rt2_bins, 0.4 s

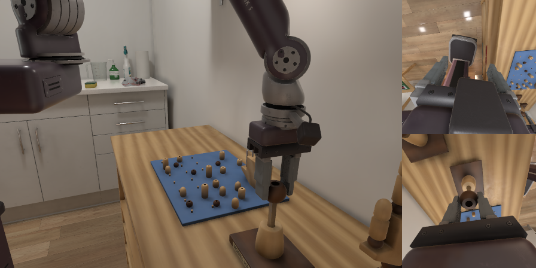R -140 -613 153, 1 1 -100, -24 97 1, 40. L 346 -48 276, 0 0 -100, 0 -100 0, 94. Base. Camera -555 -450 394, 95 -7 -31, -8 -100 0

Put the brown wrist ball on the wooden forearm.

0 128 128 126 128 128 128 174 128 128 128 128 128 128 0 128 128 128
